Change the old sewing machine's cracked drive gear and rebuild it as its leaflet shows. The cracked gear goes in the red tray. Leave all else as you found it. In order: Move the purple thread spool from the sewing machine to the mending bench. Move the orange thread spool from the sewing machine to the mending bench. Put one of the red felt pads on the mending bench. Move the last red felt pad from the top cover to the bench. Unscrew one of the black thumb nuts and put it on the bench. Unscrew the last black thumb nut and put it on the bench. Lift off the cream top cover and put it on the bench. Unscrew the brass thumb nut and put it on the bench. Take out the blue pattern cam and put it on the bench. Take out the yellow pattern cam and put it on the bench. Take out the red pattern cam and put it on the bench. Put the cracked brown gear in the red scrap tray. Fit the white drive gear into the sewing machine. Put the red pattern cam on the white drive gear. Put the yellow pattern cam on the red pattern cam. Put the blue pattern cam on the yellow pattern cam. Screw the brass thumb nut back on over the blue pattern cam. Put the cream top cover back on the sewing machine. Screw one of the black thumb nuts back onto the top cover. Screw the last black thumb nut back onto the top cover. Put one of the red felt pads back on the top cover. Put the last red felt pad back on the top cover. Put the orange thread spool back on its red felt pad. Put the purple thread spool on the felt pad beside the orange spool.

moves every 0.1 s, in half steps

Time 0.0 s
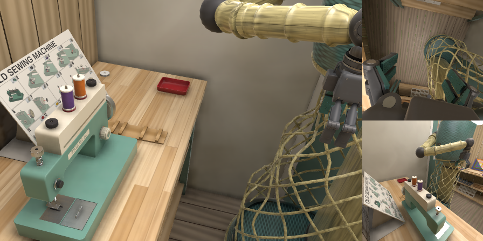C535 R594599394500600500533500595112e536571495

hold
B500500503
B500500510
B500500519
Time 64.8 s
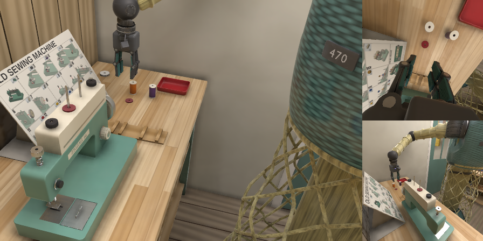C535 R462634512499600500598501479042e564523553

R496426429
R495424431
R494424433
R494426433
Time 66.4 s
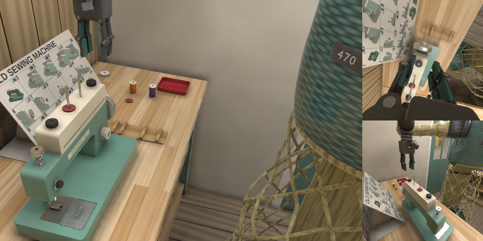C535 R452588446500600500598500479042e523519544

R475500406
R475496404
R477498407
R475500411
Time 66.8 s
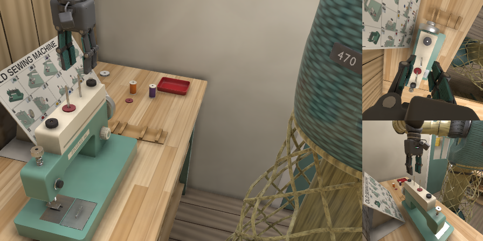C535 R446588426500600501598500479042e502516533

R479502423
R482506437
R486516458e461504469
R491528473
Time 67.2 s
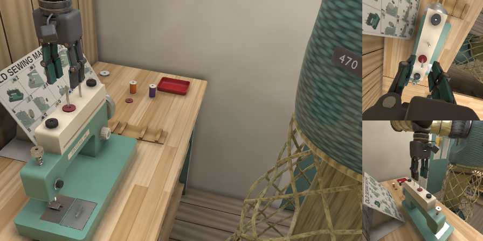C535 R443591413500600500598500479042e488514523

R498534482
R502536490
R505538498
R504538500
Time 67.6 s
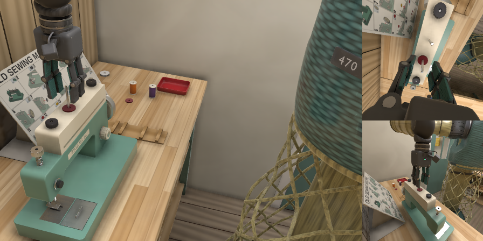C535 R443599411500600500598500479042e485516521

R502534501
R500528500
R501516498
R503504499
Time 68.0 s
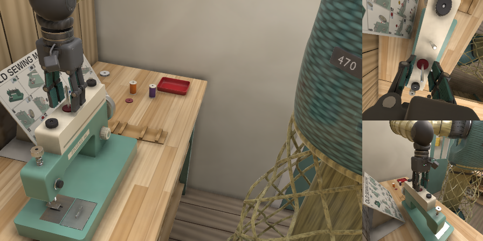C535 R443604411500600500598500479042e484517520

hold
hold
hold
R501500498
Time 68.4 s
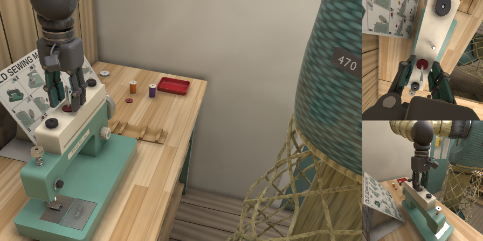C535 R443604412500600500598500479042e485517520

hold
R501498498
hold
R500498500
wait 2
R501504498
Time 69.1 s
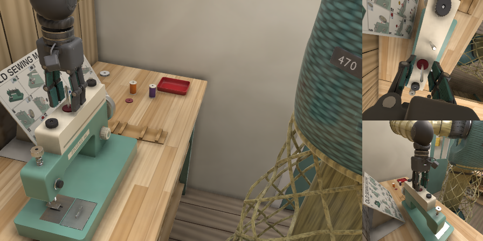C535 R443604412500600500598500479042e485517520

R501508498
R503510499
R503510499
R502508501
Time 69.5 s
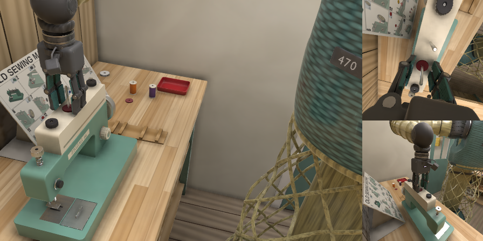C535 R443606411500600500598500479042e484517520

R500508500
hold
hold
R500500500500500500490
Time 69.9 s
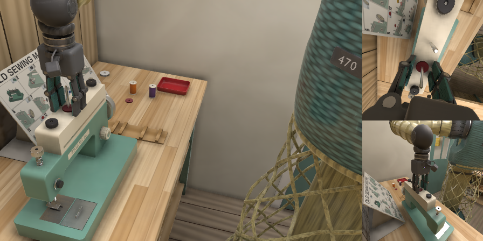C535 R443607412500600500598500479042e484517520

R502500501500500500482
hold
R501500498
hold
hold
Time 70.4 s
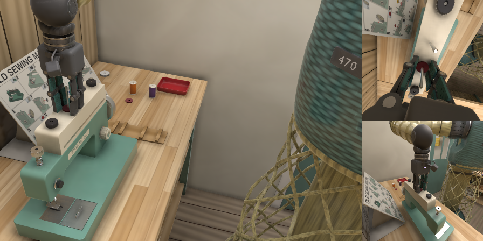C535 R443607412500600500598500479029e484517520

R500492500
R500482500
R500474500
R501470498
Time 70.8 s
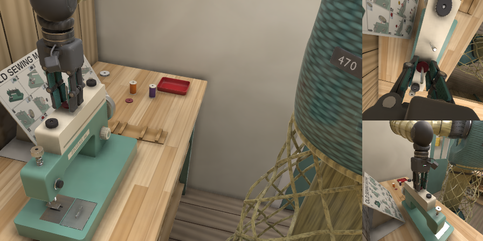C535 R443604412500600500598500479029e485517521

R501470498
R501468498
R500468500
R500468500
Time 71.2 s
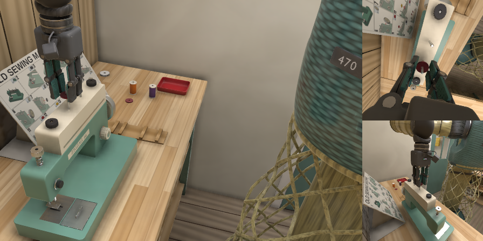C535 R443597412500600500598500479029e486515521

R500468500
R502468501
R503472499
R501476498
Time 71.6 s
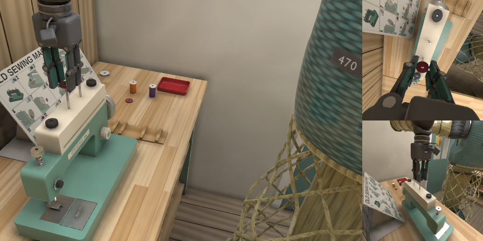C535 R443590412500600500598500479029e487514522

R499486497
R501496498
hold
hold
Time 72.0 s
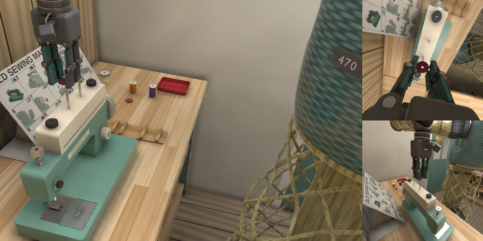C535 R443589412500600500598500479029e487514522

R506498513
R510496530
R514496546
R518498559
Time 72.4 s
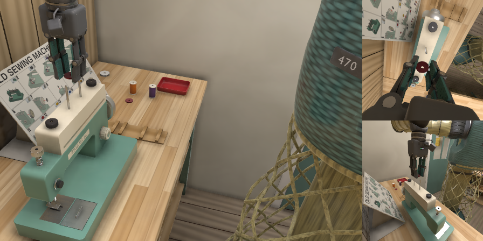C535 R445588420500600500598500479029e493515527

R520498568
R521498577e579510551
R526498586
R530500592e599512550
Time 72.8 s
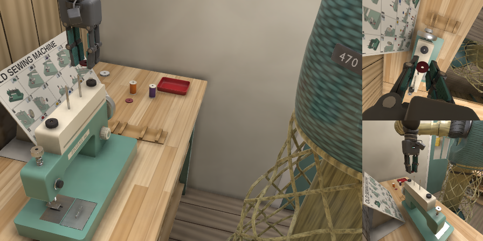C535 R450588438500600499598500479029e510518538

R532502594
R530502593e602510540
R530504592
R532508592
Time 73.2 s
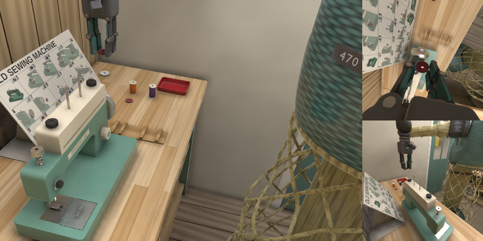C535 R456589459500600499598500479029e534521548

R532516588
R533528584e591502519
R536542579
R535552574
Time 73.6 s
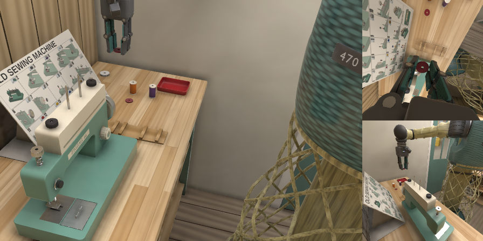C535 R463597478500600500598500479029e554522552

R532558566
R530566561
R528570560
R528570559
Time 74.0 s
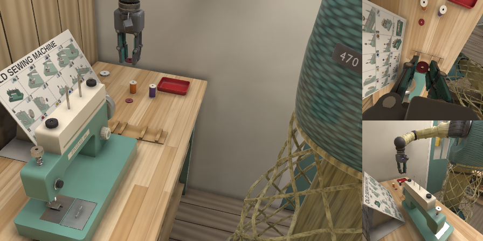C535 R470612492500600500598500479029e567523554

R532570560
R532572560
R530572559
R530570559
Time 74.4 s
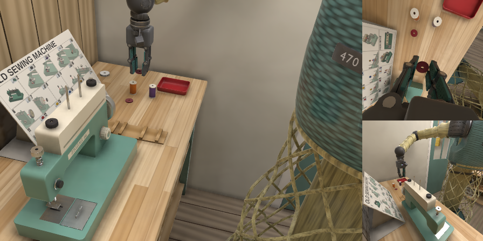C535 R476628506500600500598500479029e575523554

R529568557
R525566551
R522562543
R517558533
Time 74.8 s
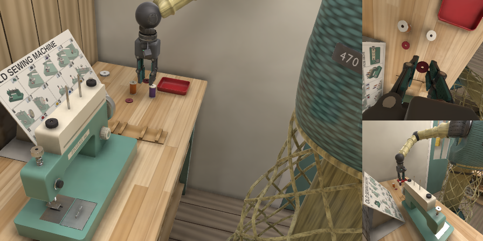C535 R482643517500600500598500479029e578524553

R511554521
R507552514
R503552508
R501552503
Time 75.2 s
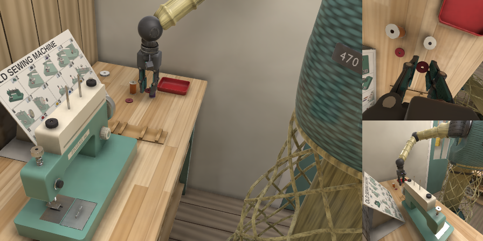C535 R483656520500600500598500479029e574526553

R502550501
R503548499
R503540499
R503528499
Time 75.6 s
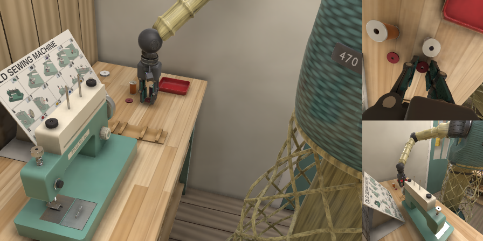C535 R483666520500600500598500479029e568529553

R501512498
R501502496
hold
hold
